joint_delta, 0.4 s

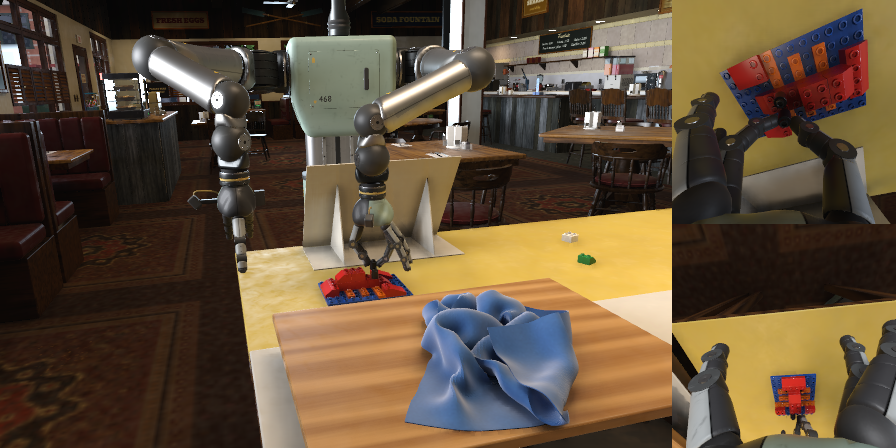R joints 99 44 -116 94 -69 5 -45, 549 -289 122, 0 0 -100, -100 -8 0, 126, tips 0 -76 145, 23 102 129, 0 73 147, -23 102 129. L joints 89 8 -111 87 -69 0 -121, 500 3 69, 0 0 -100, -35 -93 0, 10, tips 0 15 145, 23 -79 145, 0 -13 147, -23 -78 145. Torso joints 746. Base. Camera 1564 -204 450, -96 11 -26, 12 99 -3

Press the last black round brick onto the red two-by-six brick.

Rt500501500i500500500m500500500r500500500 L494495495489505499489490t500493497i500500500m500511496r500500500 B500500500
